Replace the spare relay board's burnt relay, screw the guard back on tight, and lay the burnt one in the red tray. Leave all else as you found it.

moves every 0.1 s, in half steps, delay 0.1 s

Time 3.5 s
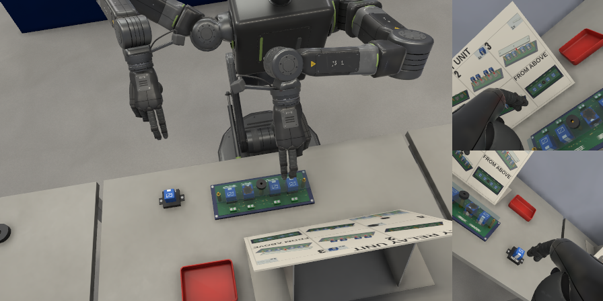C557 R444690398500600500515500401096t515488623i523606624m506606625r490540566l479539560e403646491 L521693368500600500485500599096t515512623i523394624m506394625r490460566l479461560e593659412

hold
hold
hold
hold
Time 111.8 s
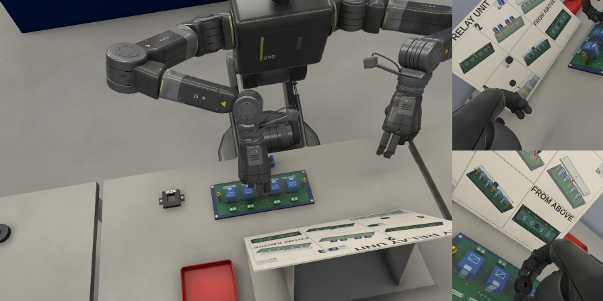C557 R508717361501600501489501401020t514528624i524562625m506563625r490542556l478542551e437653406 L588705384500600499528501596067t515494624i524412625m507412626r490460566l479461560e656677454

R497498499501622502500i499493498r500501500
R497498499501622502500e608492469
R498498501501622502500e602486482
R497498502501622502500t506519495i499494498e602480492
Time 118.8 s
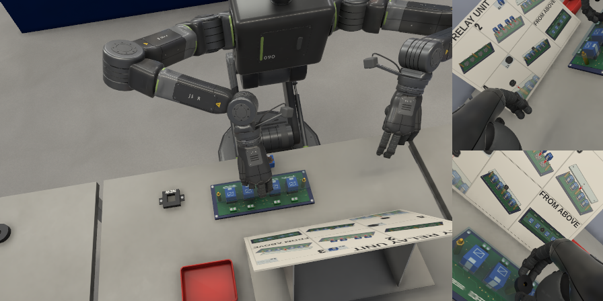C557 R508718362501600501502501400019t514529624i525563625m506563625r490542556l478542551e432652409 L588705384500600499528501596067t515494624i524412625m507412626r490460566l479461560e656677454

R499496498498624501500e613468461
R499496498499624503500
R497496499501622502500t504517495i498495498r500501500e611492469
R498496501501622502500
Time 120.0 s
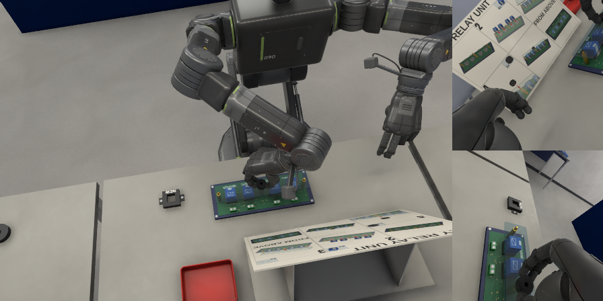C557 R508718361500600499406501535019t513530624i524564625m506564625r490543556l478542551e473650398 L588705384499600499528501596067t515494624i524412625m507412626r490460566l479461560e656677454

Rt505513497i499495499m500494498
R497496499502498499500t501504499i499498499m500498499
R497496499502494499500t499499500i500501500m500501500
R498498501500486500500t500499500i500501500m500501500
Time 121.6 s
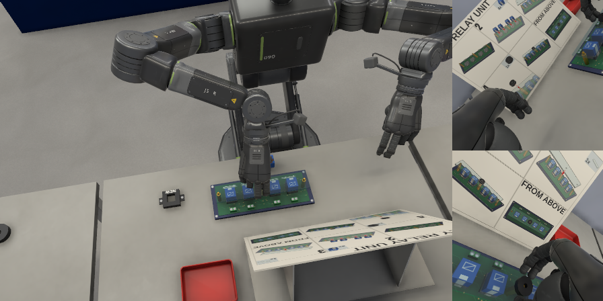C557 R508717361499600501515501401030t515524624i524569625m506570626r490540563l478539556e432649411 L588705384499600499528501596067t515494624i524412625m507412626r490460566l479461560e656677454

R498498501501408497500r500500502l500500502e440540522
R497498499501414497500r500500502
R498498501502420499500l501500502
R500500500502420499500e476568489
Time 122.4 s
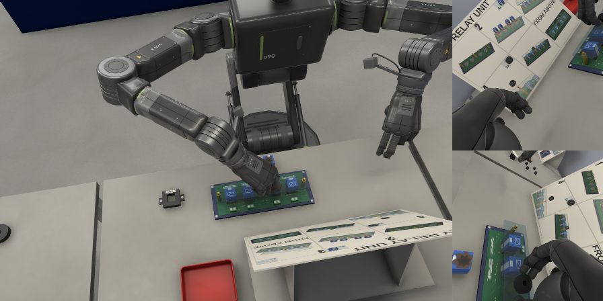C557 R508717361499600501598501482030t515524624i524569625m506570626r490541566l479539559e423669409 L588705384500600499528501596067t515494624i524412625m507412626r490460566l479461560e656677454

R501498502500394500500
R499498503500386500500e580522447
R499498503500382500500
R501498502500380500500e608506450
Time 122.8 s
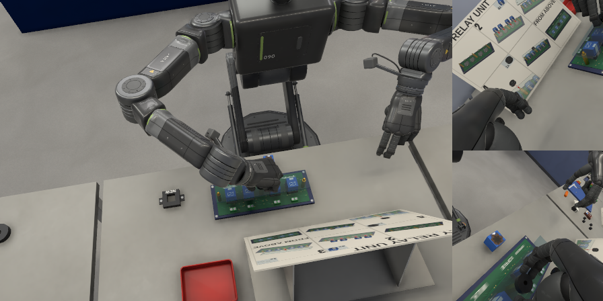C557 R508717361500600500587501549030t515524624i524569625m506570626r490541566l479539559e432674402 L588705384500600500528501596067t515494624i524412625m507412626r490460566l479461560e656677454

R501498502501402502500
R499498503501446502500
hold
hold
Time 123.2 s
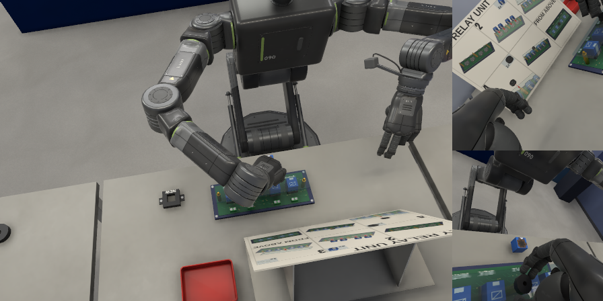C557 R508717361501600500548500588030t515524624i524569625m506570626r490541566l479539559e449675395 L589705384499600500528501596067t515494624i524412625m507412626r490460566l479461560e656677454

hold
Rt500502500i500498500m500497499
Rt500505500i500495500m500494499
hold
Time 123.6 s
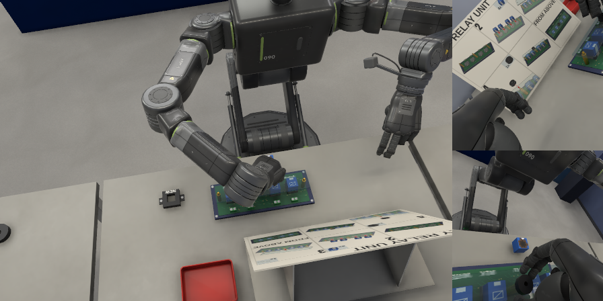C557 R508717361500600500548500588028t515525624i524568625m506568625r490541566l479539559e449675394 L588705384499600499528501596067t515494624i524412625m507412626r490460566l479461560e656677454

Rt500504500i500495500m500495500
Rt500504500i499500500m500501500
Rt501508498i499496499m500497499r500500499
Rt502518494i498491497m500492496r500500497l500500498
Rt503527490i498485495m499486494
R499498503500502500500t503525490r500500497l501500497
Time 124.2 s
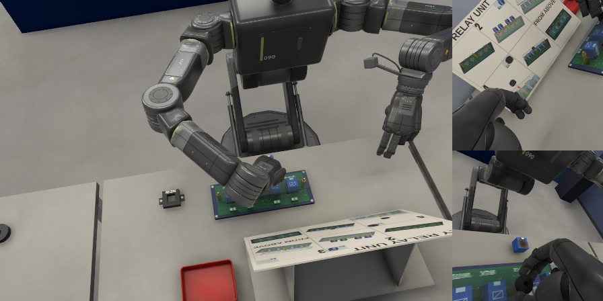C557 R508717361500600500548500588020t515530624i524565625m506565625r490541565l479539559e449675394 L588705384499600499528501596067t515494624i524412625m507412626r490460566l479461560e656677454

R499496503498526501500t503525490i498484495m499487495r500500497
R499496503498556501500i498485495l501501498e451494517
R498496501498588501500r500500497l500500498
R498496501498608501500e408488545
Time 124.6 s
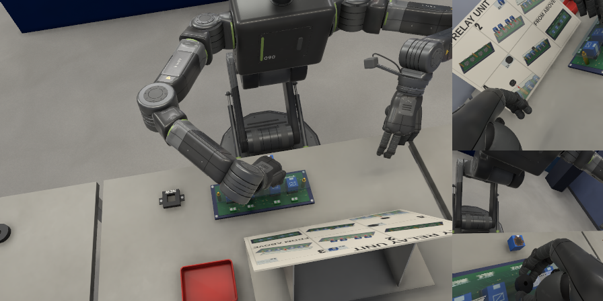C557 R508717361499600500564501577018t514531624i524564625m505563624r490540562l479539556e444675396 L588705384499600500528501596067t515494624i524412625m507412626r490460566l479461560e656677454

R498496501499618498500r500500497l500500498
R498496501499618498500
R500496500499610498500e437470550
R500496500497598499500r500501498l500501498e460448542
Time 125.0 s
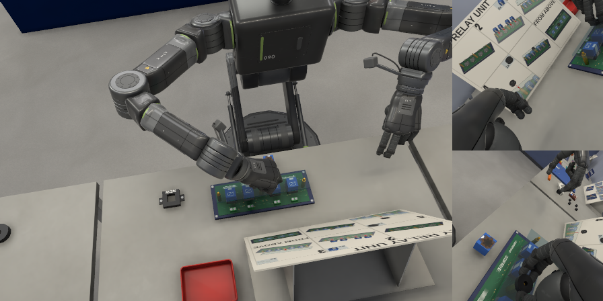C557 R508717361498600501600502507018t514531624i524564625m505563624r490540559l479540553e426672406 L588705384499600499528501596067t515494624i524412625m507412626r490460566l479461560e656677454

R500496500497592499500
R500496500499584498500e495444525
R500496500499582498500t503526490r500501499l500501499
R500496500500582500500e517460504
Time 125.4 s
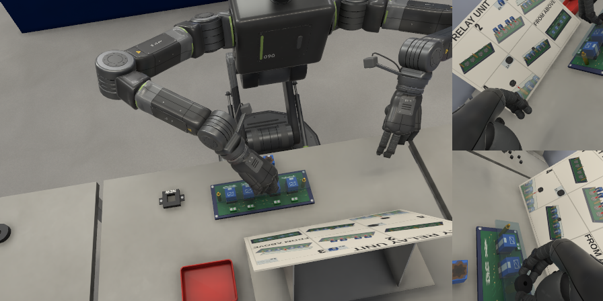C557 R508718362500600501579501439018t514530624i524564625m505562624r490541557l478541551e421659414 L588705384500600500528501596067t515494624i524412625m507412626r490460566l479461560e656677454

R502496499500586500500e524478489
R502496499498588501500m501490496r499501499
R501496497498596501500
R501494497498610501500
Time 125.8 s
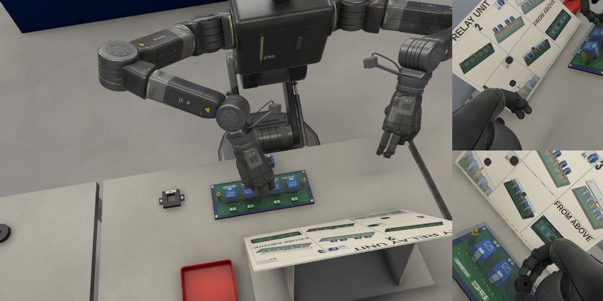C557 R508718362500600502538501407018t514530624i524563625m505562624r490542556l478541551e425655412 L588705384500600499528501596067t515494624i524412625m507412626r490460566l479461560e656677454

R501494497498618501500e604458462
R501494497499622503500
R499494498501622502500e612478467
R499494498501624502500t507528489i498489496r500501500
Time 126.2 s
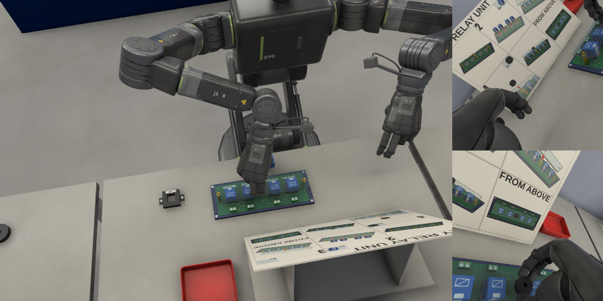C557 R508718362501600501459501409018t512529624i524562625m506562625r490543556l478542551e444648405 L588705384500600499528501596067t515494624i524412625m507412626r490460566l479461560e656677454

R497494499499624503500
R498496501499624503500e591506482
R498494501500610500500t510528490m499489495e582492495
R498494501500590500500e561494499
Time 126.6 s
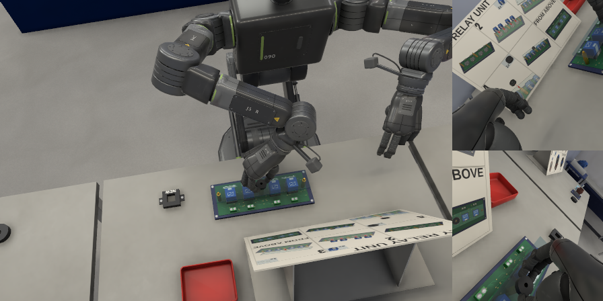C557 R508718361501600499404501472018t510529623i524561625m507563625r490543556l478542551e463648400 L589705384499600499528501596067t515494624i524412625m507412626r490460566l479461560e656677454

R498494501502572499500t513528490m499487494
R497494502502558499500
R497494502502542499500t515527490m499486494
R498494501503522501500
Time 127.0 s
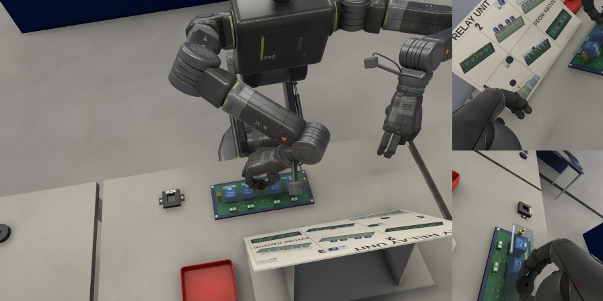C557 R508718361501600499403501526017t508530623i524561625m506564625r490543556l478542551e472649399 L588705384499600499528501596067t515494624i524412625m507412626r490460566l479461560e656677454

Rt517528489
hold
hold
R499496506t501514496i499495498m500492497
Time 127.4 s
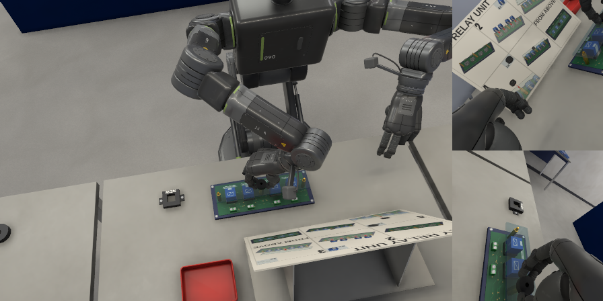C557 R508718361500600499406501534017t516531624i524561624m506565625r490543556l478542551e473650398 L588705384499600499528501596067t515494624i524412625m507412626r490460566l479461560e656677454

Rt490499500i500501500m501500500
Rt490498500m500501500
Rt492498499i500502500m500501500
Rt496498499i500503500m500502499
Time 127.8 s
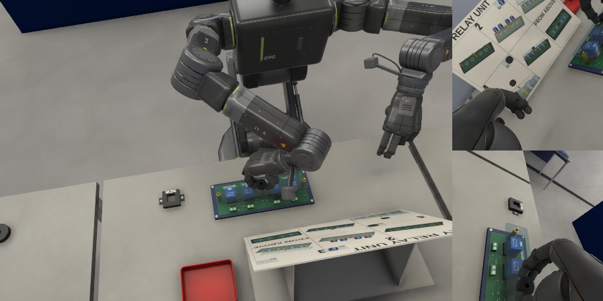C557 R508717361500600499406501535021t513528624i524562625m506566626r490543556l478542551e473650398 L588705384499600499528501596067t515494624i524412625m507412626r490460566l479461560e656677454

Rt498498499i500503500m500503499
Rt502492500i500509500m500508500r500498503l500499503
Rt504493501m500506501r500499503
Rt505495501i500507501r500498506l501498506
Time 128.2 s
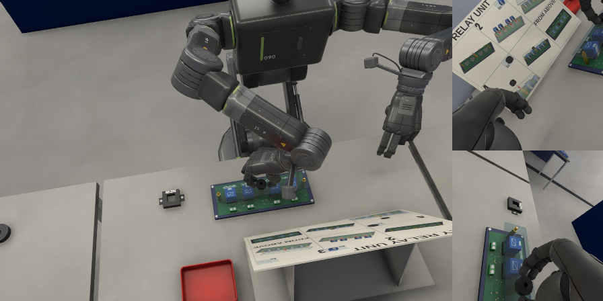C557 R508717361500600500406501535029t509525623i524567625m506570625r490543557l478541551e473650398 L588705384499600499528501596067t515494624i524412625m507412626r490460566l479461560e656677454

Rm500501500r500500504
R498494501t502500500r500499503l500500503
R498486501r500500502l500500502
R498480504499494498500t501500500r500500502
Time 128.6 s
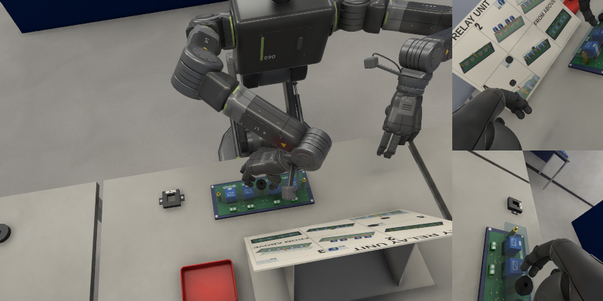C557 R508717361500600500406500535039t514520624i524574626m506574625r490541562l478539557e473650398 L588705384499600499528501596067t515494624i524412625m507412626r490460566l479461560e656677454

R499478506499486498500i499500500r500500502l501500502
R501474513500470500500r500500502
R503470524500450500500e484464520
R507470533500430500500r500499501l500500501e478452528
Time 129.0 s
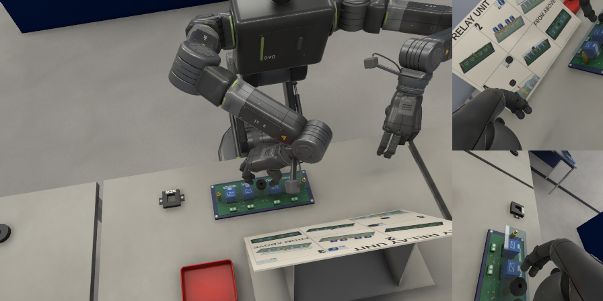C557 R508713362501600500403501524039t515520624i524574626m506574625r490541565l479539559e472647400 L588705384499600500528501596067t515494624i524412625m507412626r490460566l479461560e656677454

R509474540500416500500r500499501e475440539
R511484547500406500500e461448539
R512494556500400500500e447466532
R513508558500398500500e433492517
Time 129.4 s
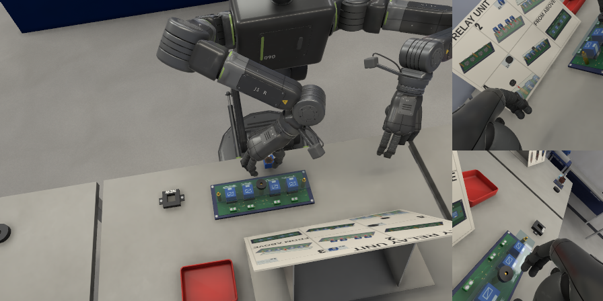C557 R511708370501600500405501467039t515520624i523574626m506574625r490540566l478539560e465636407 L589705384499600499528501596067t515494624i524412625m507412626r490460566l479461560e656677454

R512516552500394500500
R509524544500398500500
R508530538500402500500
R507530529502414499500
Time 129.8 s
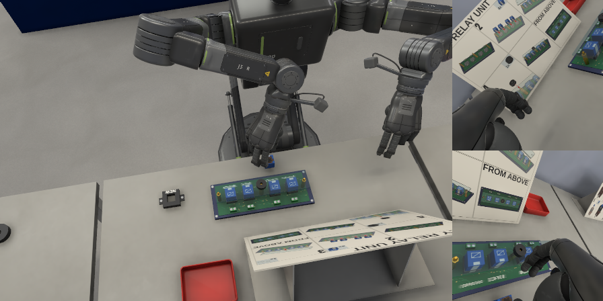C557 R513712380500600500453500412039t515520624i523574626m506574625r490540566l478539560e451636410 L588705384499600499528501596067t515494624i524412625m507412626r490460566l479461560e656677454

R503526519502426499500e433534507
R499522510500442500500e446528508
R498518504500462500500e464524504
R498512501501480497500e479518501
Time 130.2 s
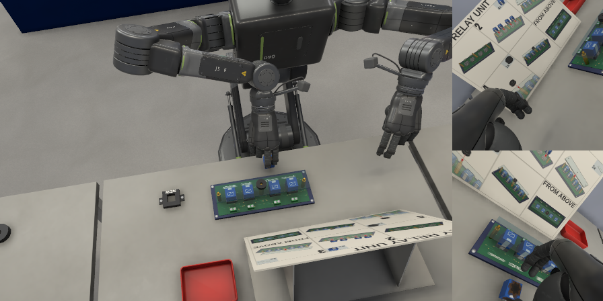C557 R515718385500600501506501400039t515520624i523574626m506574625r490540566l478539560e438643411 L588705384499600500528501596067t515494624i524412625m507412626r490460566l479461560e656677454

hold
hold
hold
R499506503498502501500
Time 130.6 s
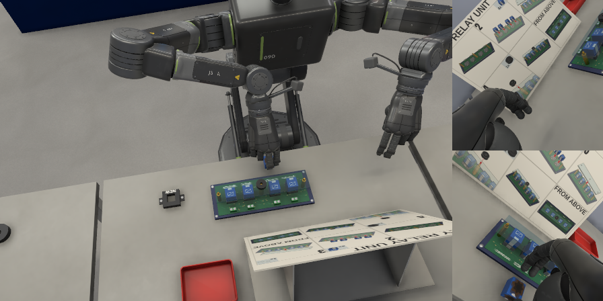C557 R515719385501600501515501401039t515520624i523574626m506574625r490540566l478539560e435645411 L588705384499600499528501596067t515494624i524412625m507412626r490460566l479461560e656677454

R499514503
R498526504498502501500
R497532502498502501500
R498530501
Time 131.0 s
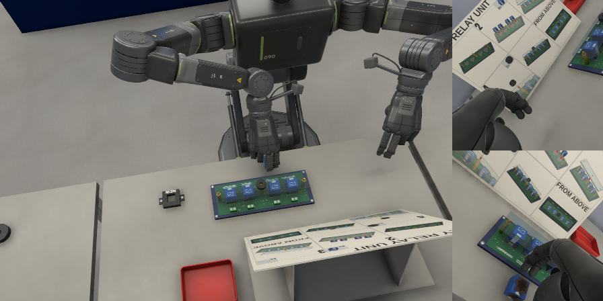C557 R514723385500600500514500401039t515520624i523574626m506574625r490540566l478539560e436646410 L588705384499600499528501596067t515494624i524412625m507412626r490460566l479461560e656677454

R499520503
R499510503
hold
hold
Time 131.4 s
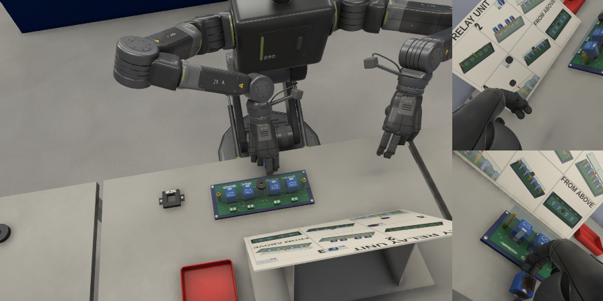C557 R514727385500600500514500401039t515520624i523574626m506574625r490540566l478539560e437649408 L588705384499600499528501596067t515494624i524412625m507412626r490460566l479461560e656677454

hold
Rt500505500i500494500m500495500
hold
Ri500494500m500495500
Rt500504500i500494500m500495500
Rt500504500i500494500m500495500
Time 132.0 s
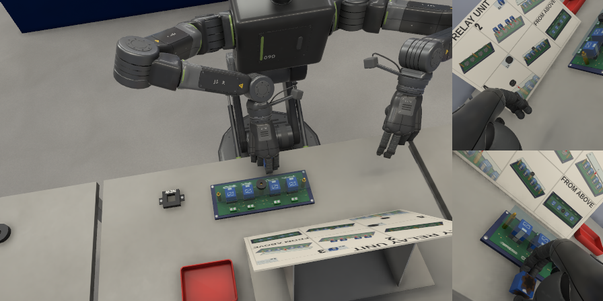C557 R514727385500600500514500401029t515524624i523568626m506569625r490540566l478539560e437649408 L588705384499600499528501596067t515494624i524412625m507412626r490460566l479461560e656677454

Rt500504500i500494500m500495500
Rt500501500i500498500m500499500
Rt501507498i500496498m500498498r500500499l501500499
Rt501513497i499494498m500495498r500500497l501500497
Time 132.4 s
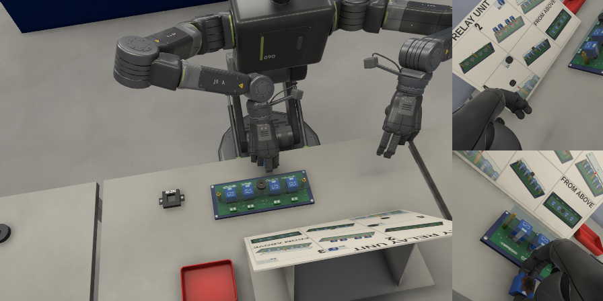C557 R514727385500600500514500401025t515525625i524564626m506565626r490540566l478539560e437649408 L588705384499600499528501596067t515494624i524412625m507412626r490460566l479461560e656677454

Rt502516496i499493498m500494498
R498490501i499493498m500494498r500500497l501500497
R498478501i499491497m500493497r500500497l500500498
R497454502l500500498e494476520
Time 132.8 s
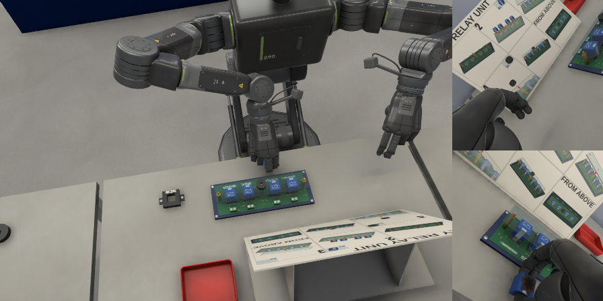C557 R514726385500600500514500401023t515526624i524564626m506565625r490540563l479539557e437648408 L588705384499600500528501596067t515494624i524412625m507412626r490460566l479461560e656677454

R497428502r500500497l500500498e486466530
R477416498e464470544
R444426493r500501497l500501498
R413450489
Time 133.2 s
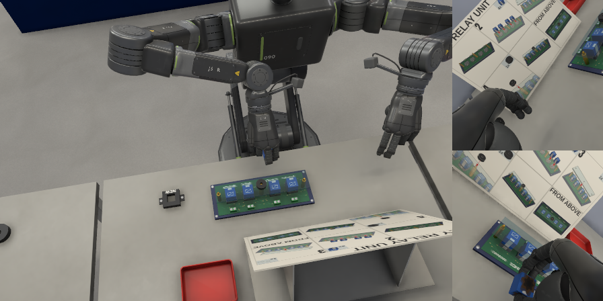C557 R513714385500600500514500401023t515526624i524564625m507565625r490540560l479540554e433643414 L588705384499600499528501596067t515494624i524412625m507412626r490460566l479461560e656677454

R392476486497502499500m499494498r500501498l500501498
R386494485496500500500e399558572
R386500485493500500500e406572576
R386498485493500500500r500501499l500501499e410594579
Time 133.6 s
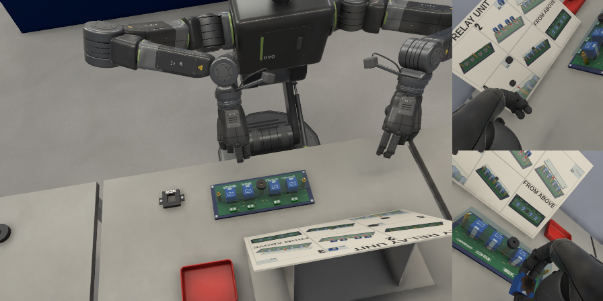C557 R493708382500600498513498401023t515526624i524564625m506565625r490541557l478541552e413651428 L588705384499600499528501596067t515494624i524412625m507412626r490460566l479461560e656677454

R386498485492500498500
R388500477490500499500
R395500465490500499500t502515496r499501499
R410502444490500499500
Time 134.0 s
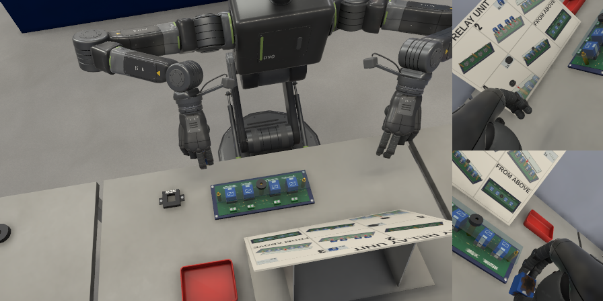C557 R469708377502600492514492401023t515526624i524564625m506565625r490542557l478542551e396671445 L588705384499600499528501596067t515494624i524412625m507412626r490460566l479461560e656677454

R433504422488500500500
R465506404488500500500
R495508396490500499500e523458450
R519508393490500499500e534448431
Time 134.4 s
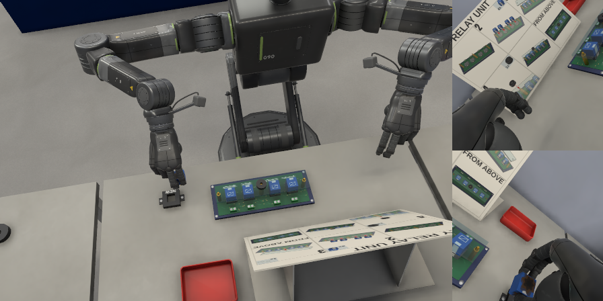C557 R454709362503599485514485402023t515526624i524564625m506565625r490542556l478542551e394677448 L588705384500600499528501596067t515494624i524412625m507412626r490460566l479461560e656677454

R535506392488500500500
R542506395490500499500
R545506395490498499500
R545506395492498498500e564470419
